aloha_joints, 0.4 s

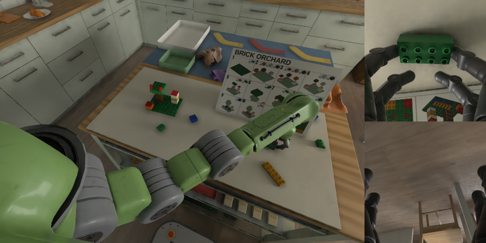R joints 75 -19 48 86 126 132 70, 157 -590 817, -6 -20 -98, 96 -27 0, 126, tips 18 -74 147, 18 74 147, -18 74 147, -18 -74 147. L joints -37 43 34 21 29 -106 -32, 607 -172 893, 20 -5 -98, 22 98 0, 58, tips 18 37 147, 18 -38 147, -18 -21 144, -18 21 144. Torso joints 669. Base. Head 24 52. Camera 102 27 1509, 56 25 -79, 40 -92 0
[-0.643, 0.752, 0.595, 0.373, 0.505, -1.850, -0.562, 0.46, 0.018, 0.037, 0.147, 0.018, -0.038, 0.147, -0.018, -0.021, 0.144, -0.018, 0.021, 0.144, 1.314, -0.332, 0.845, 1.493, 2.195, 2.296, 1.230, 1.00, 0.018, -0.074, 0.147, 0.018, 0.074, 0.147, -0.018, 0.074, 0.147, -0.018, -0.074, 0.147, 0.669, 0.000, 0.000, 0.000, 0.411, 0.909]

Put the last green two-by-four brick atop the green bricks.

[-0.586, 0.648, 0.750, 0.453, 0.605, -2.031, -0.519, 0.35, 0.018, 0.024, 0.145, 0.018, -0.021, 0.144, -0.018, -0.021, 0.144, -0.018, 0.021, 0.144, 1.314, -0.331, 0.833, 1.496, 2.205, 2.281, 1.241, 1.00, 0.018, -0.074, 0.147, 0.018, 0.074, 0.147, -0.018, 0.074, 0.147, -0.018, -0.074, 0.147, 0.673, 0.000, 0.000, 0.000, 0.413, 0.909]
